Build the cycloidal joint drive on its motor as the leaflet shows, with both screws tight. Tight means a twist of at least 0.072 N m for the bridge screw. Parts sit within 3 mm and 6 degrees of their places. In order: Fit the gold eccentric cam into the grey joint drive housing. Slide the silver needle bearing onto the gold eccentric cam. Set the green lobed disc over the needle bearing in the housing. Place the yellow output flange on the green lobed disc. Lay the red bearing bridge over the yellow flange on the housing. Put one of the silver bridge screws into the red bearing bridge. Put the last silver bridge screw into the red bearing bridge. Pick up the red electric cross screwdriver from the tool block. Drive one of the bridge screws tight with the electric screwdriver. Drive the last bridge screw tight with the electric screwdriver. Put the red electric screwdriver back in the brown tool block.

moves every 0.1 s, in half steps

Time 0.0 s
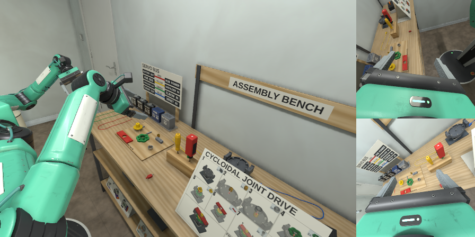C530 R465581408548559565551541424110e441583286 L367597488561556444421538452110e264627508

R496498498 L496498498
R496494498 L496496498
R496488498e503490504 L496490498e502490501
R496480500e503480504 L498480499e500482500
R496470500e504470502 L496470500e501472498
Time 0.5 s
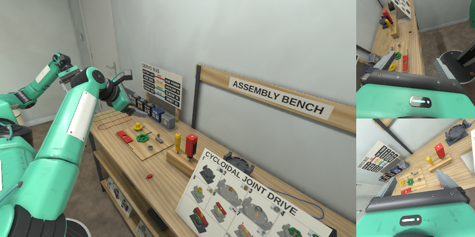C530 R465578408548559565551541424110e441581286 L367594488561556444421538452110e264625508

R496462498e504462502 L496462500e501464498
R496454498e502454501 L496454498e500456500
R496446498e506454505 L496448498e504452502
R498442499e509456509 L496442498e505450503
R498450499e506460505 L498450499e504454502
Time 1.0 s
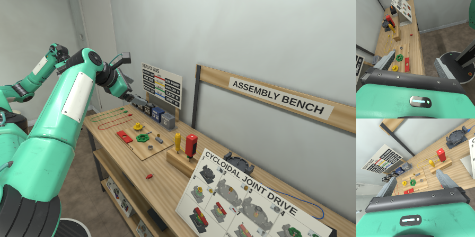C530 R465565408548559565551541425110e441570287 L366581488561556444421538452110e264614508

R496458498e504460505 L498458499e502460501
R496460498e504462502 L496462498e501464498
R496454498e503458504 L496454498e501458498
R496452498e503454504 L496452498e500454500
R496454498e501454503 L496456500e500456500
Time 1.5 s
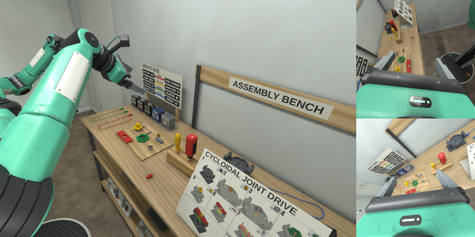C530 R465554408548559565551541424110e441559287 L367570488561556444421538452110e264602509

R496458498e502458501 L496460500e500462500
R496458500e503460504 L496460498e501462498
R496456500e504458505 L496456498e503458499
R496454498e504456505 L496454498e502456501
R496454498e503458504 L496456498e502458501
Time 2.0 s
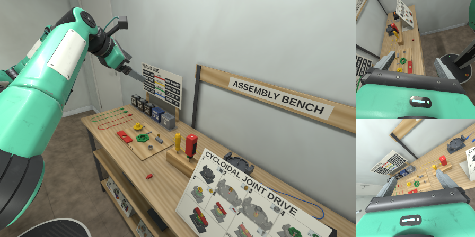C530 R465543408548559565551541424110e441548287 L366559488561556444421537452110e264591509

R496460498e502462501 L496462498e500462500
R496464498e502462501 L496464500e501464498
R496456498e504458502 L497456501e503458499
R496452498e503454504 L496452498e503456499
R496452498e504456505 L496452498e502454501
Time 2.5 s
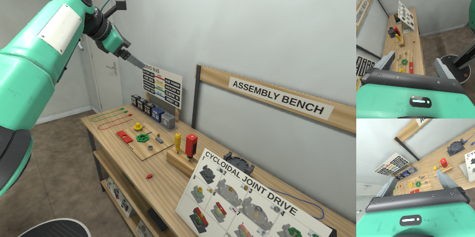C530 R465532408548559565551541424110e441537287 L367549488561556444421537452110e264581509

R496456498e503458504 L496458498e500458500
R496456500e504458505 L496458498e500458500
R496458500e504458502 L496458498e501460498
R496454498e504456502 L496454500e503456499
R496454498e502454501 L496454498e500456500
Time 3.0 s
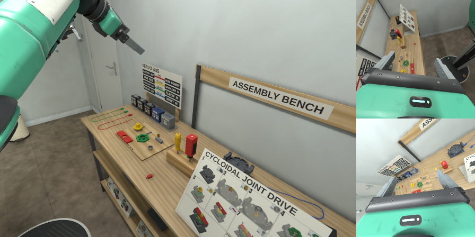C530 R465521408548559565551541425110e441526287 L367537488561556444421537452110e264569508

R496458498e500456500 L496460498e500460500
R495468497e498460499 L496468498e499468497
R496478498e500470500 L496478500e499476497
R496486500e504486502 L496488498
Re504496505 L496496498
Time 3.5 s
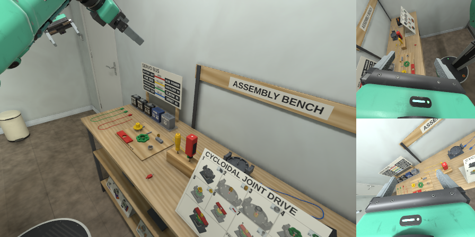C530 R465515408548559565551541424110e440517286 L367532488561556444421537452110e264562508

hold
hold
hold
hold
B500497502
R496498498 B502488508
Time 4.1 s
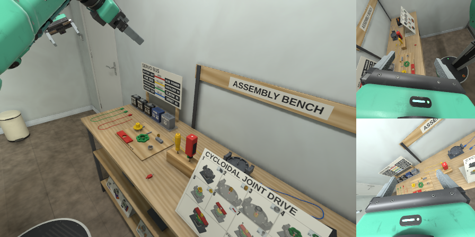C530 R465515409548559565551541425110e441517286 L366532488561556444421538452110e264562508

B504476516
B506464524
B507454530
B509446535
B510441539
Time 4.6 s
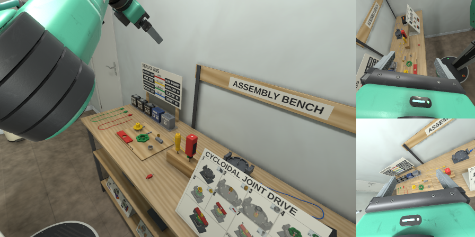C530 R481515417542559569558541429110e467517293 L375532488566556450426538445110e271562498

B510438541
B510438541
B510441539
B509447535
B507454530
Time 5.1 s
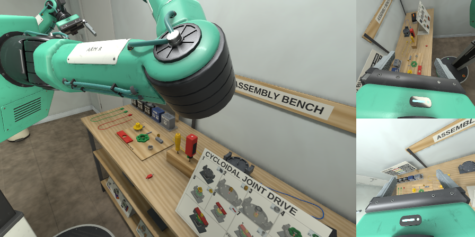C530 R504515434531559574567541439110e508517309 L389532488572556460434537434110e284562484

B506464524
B504475516
B502487508
hold
hold
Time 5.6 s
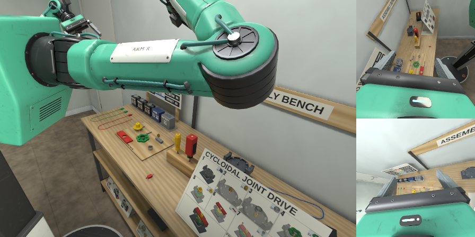C530 R511515441527559576570541442110e522517317 L394532489574556463438537431110e288562479

hold
hold
hold
E497504
E484524
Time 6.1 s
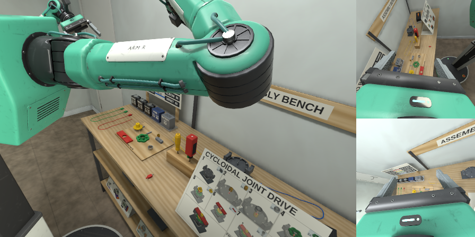C530 R511515440527559576570541442110e521517316 L394532489574556463438537431110e289562479

R491496497 L491498497 E465552
E449577
E446581
E458562
hold
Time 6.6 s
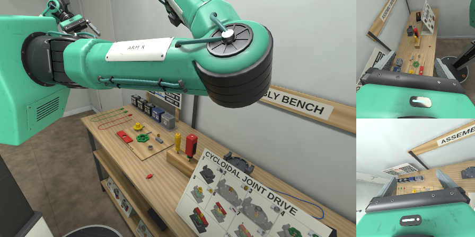C530 R510515440528559576570541442110e521517316 L393532489574556463438538431110e289562479

hold
hold
hold
hold
hold
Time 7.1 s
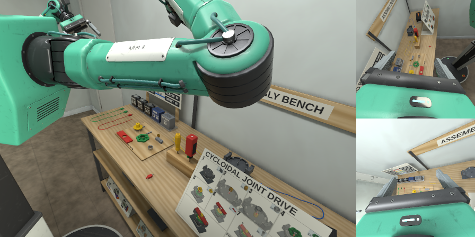C530 R510515440528559576570541442110e521517316 L393532489574556463438538431110e289562479

R495508502498500499500
R491520508496498500500
R485544519492498502500
R480566528489498503500
R475586532485496503500
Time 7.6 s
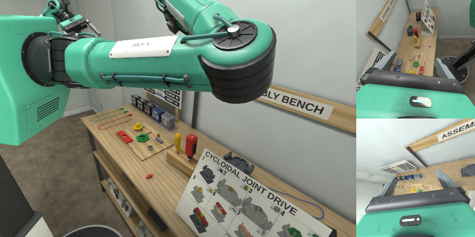C530 R508524444526564573571539441110e524516321 L393532489574556464438538431110e289562479

R473598535482494504493
R472602537482494504500
R472604537484494505491
R473604535482494504500
R473602535482494504492
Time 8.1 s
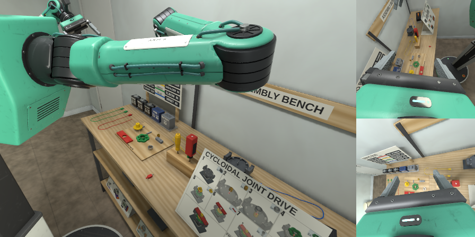C530 R502551455520576562573531439094e531518336 L393532489574556463438537431110e289562479

R471602534482494504500
R474602534482494504492
R474602534482494504500
R473602535483494502491
R473604535483494502500
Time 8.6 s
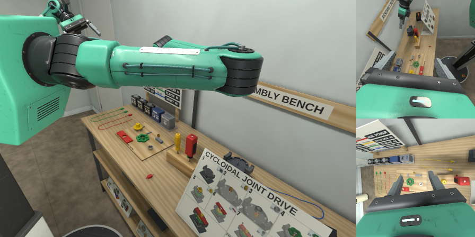C530 R496576463515585551575524439069e536531357 L393532489574556464438537431110e289562479

R474602534482492504492
R474602534482492504500e497564574
R474602534483492502492e493562574
R474602534483492502500
R472602533483492502493
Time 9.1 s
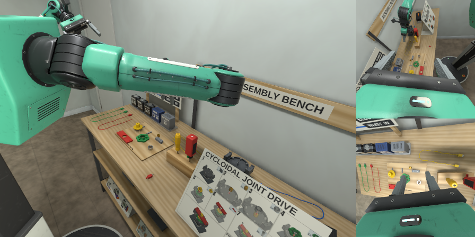C530 R489607474509593536579515441053e535547376 L393532489574556464438537431110e289562479

R474602534483492502500
R474600534483492502500
R475602532482492504500
R475602532482490504500
R475600532485490503500e462554563
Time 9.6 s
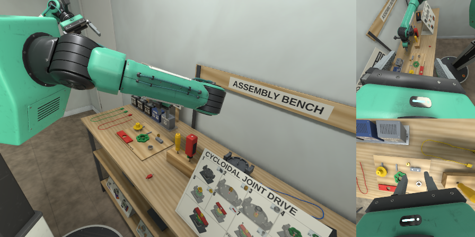C530 R483635483504598520584508446046e527564393 L393532489574556464438537431110e289562479

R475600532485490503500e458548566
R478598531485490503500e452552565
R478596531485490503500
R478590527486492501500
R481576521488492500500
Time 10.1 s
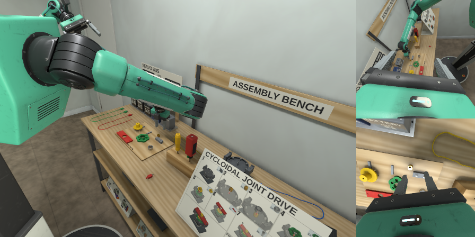C530 R477661492500600505588502453046e515577408 L393532489574556463438537431110e289562479

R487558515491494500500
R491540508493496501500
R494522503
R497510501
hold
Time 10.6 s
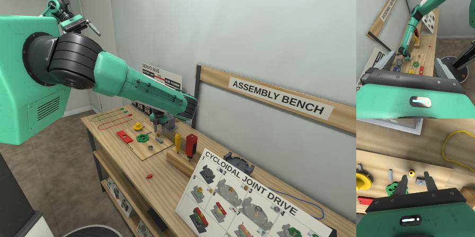C530 R475671495500600500590500456046e509582414 L393532489574556463438538431110e289562479

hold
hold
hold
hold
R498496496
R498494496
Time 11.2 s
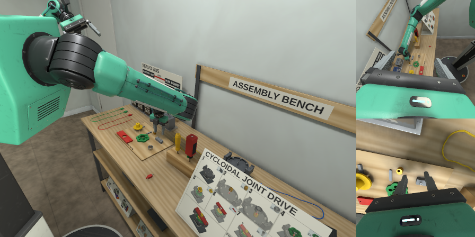C530 R475671495500600500590500456046e509582414 L393532489574556463438537431110e289562479

hold
hold
hold
R498496499500504500500
R497492501503508499500
R495488502504516498500
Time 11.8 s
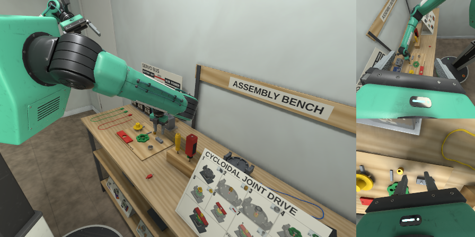C530 R475670495500600501588500452046e509582413 L393532489574556463438537431110e289562479

R494484503504524498500
R489482507505532496500
R486484513507536495500
R480488514507538495500
R482490515505538496500
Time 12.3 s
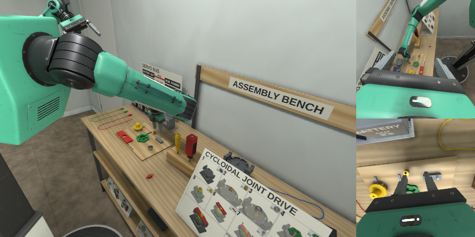C530 R471667498505600505569500428046e508583414 L393532489574556463438538431110e289562479

R482492515504538493500
R482496515504538493500
R481500512504538493500
R484504512504536493500
R486506508504534493500
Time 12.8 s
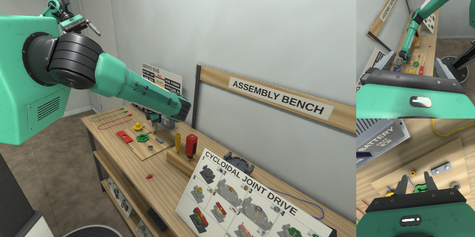C530 R467667502513599506541500409046e502586418 L393532489574556463438537431110e289562479

R490508506503530495500
R495508502502522497500
R496508500502514497500
R498504499501508498500
R499502497500504500500
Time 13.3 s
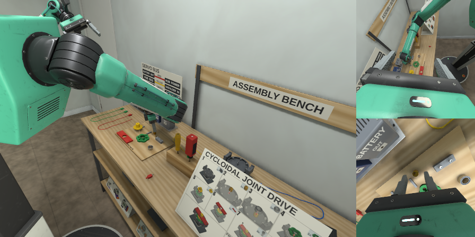C530 R466669503516599505526500403046e499589420 L393532489574556463438538431110e289562479

R499498497500502500500
hold
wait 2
R500504500
R500510500
R500520500
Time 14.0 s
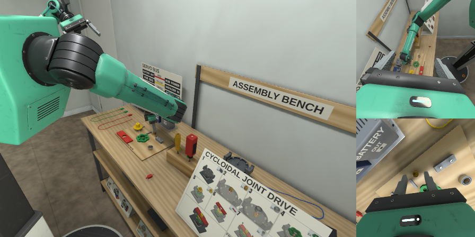C530 R466671503516599505526500403046e498589420 L393532489574556463438538431110e289562479

R500526500
R501528498
R501524498
R501516498
R498508499
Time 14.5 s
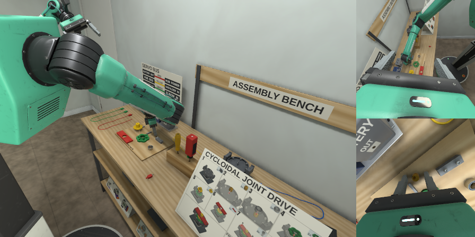C530 R467677503516599504526500403046e495592420 L393532489574556463438538431110e289562479

R498504499
hold
hold
R499496497500500500463
hold
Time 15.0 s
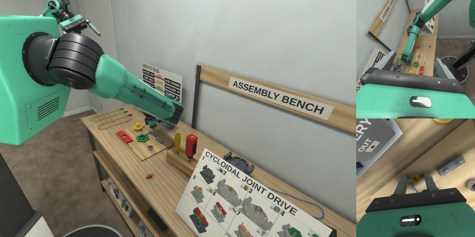C530 R467678504516599505526500403044e495592421 L393532489574556463438538431110e289562479

hold
hold
hold
hold
R498486499
R502472497
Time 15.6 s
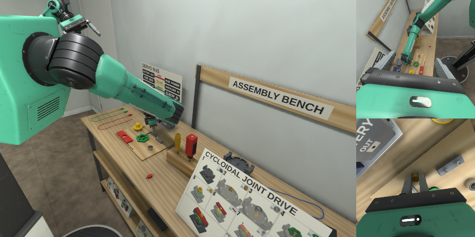C530 R467676504516599505526500403018e495592420 L393532489574556463438537431110e289562479

R523458492500494500500
R548450484500488500500
R577450474500482500500
R593458465500480500500e565456459
R602464459500478500500
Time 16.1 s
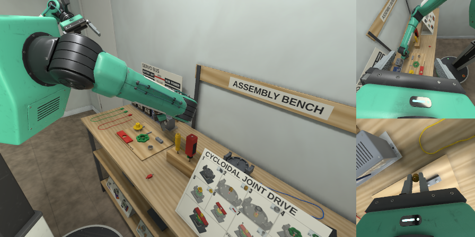C530 R484665498516599507538500408018e508584413 L393532489574556463438538431110e289562479

R601468456500478500500
R601470451500478500500
R598472450501478498500
R597472447501480498500
R596474444498480499500
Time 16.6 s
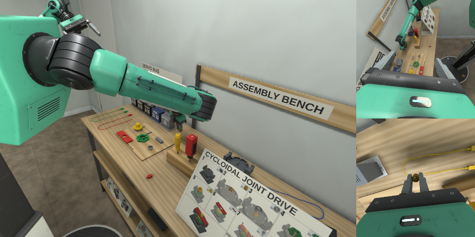C530 R508659487515598510554500416018e523572396 L393532489574556463438538431110e289562479

R594476440498478499500
R591478437500478500500
R590478434500478500500
R591478432500478500500
R587478432500478500500
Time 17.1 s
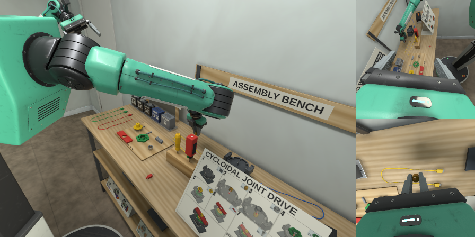C530 R535654469512599512571500430018e532559379 L393532489574556463438538431110e289562479

R586478429500480500500
R585480427501480498500
R583482423501478498500
R579484421500478500500
R579484418500478500500
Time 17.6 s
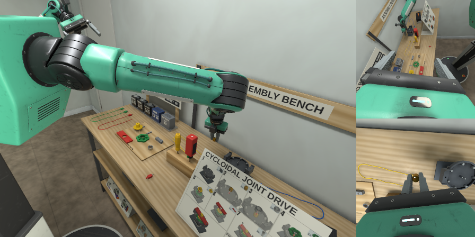C530 R558650449509599515584501445018e535546365 L393532489574556463438538431110e289562479

R575484416498478499500
R572486414498478499500
R568488412500478500500
R566492411501480498500
R558498418501482498500
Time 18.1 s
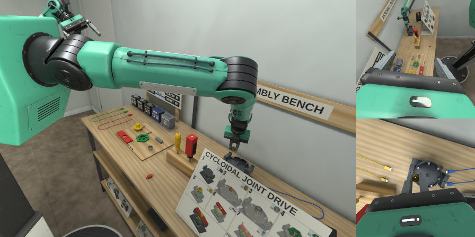C530 R577648427506598516592500462018e536535356 L393532489574556463438538431110e289562479

R546504427498484499500
R526516455498488499500
R510526478
R498524495500498500500
R497510498
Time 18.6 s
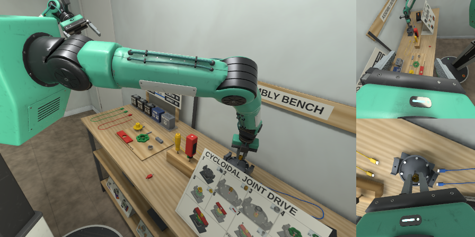C530 R582653419505599516595500468018e536535356 L393532489574556463438537431110e289562479

R497502498
hold
hold
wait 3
R498498499
R498502499500498500500
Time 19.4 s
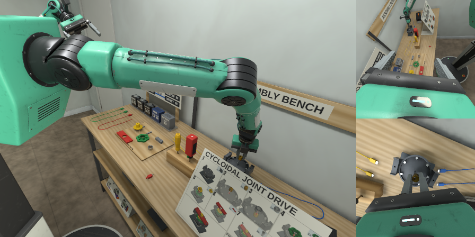C530 R582654419505599516595500469018e536536356 L393532489574556463438537431110e289562479

R497506501
R497508501
R498508499501498498500
R498508499
R497508498
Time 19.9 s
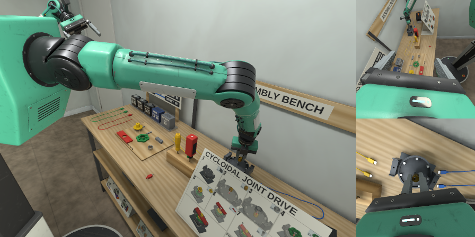C530 R582656419505598517595500470018e536538357 L393532489574556463438537431110e289562479

R497508498
R498508499
R498508499
R498508499
R497508498
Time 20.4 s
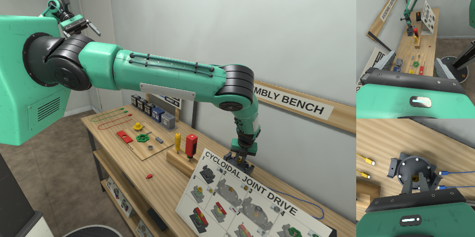C530 R582659420505598517595500470018e536540358 L393532489574556463438537431110e289562479

R497508498
R497508498
R498508499
R498508499
R497508498
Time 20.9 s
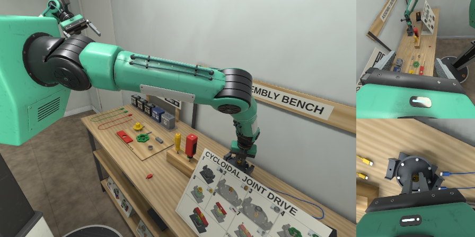C530 R582662420505598517595500470018e535543359 L393532489574556463438537431110e289562479

R497508498
R497510498
R498508499
R498504499
hold
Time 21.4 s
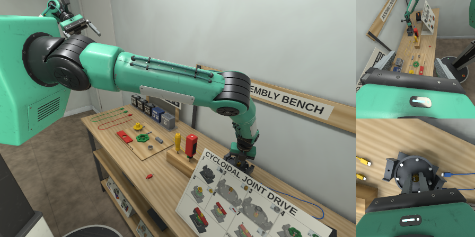C530 R582665420505598517595500470018e535545360 L393532489574556463438538431110e289562479

hold
hold
R498498499
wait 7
R497496498500500500510
hold
hold
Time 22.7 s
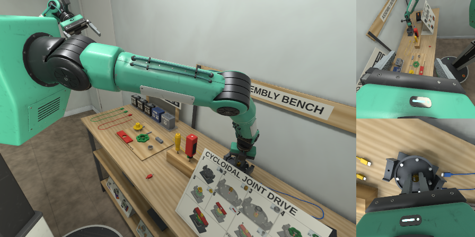C530 R582665420505599516595500470018e535545360 L393532489574556463438537431110e289562479

hold
hold
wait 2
R498494499
R498484499
R498466499
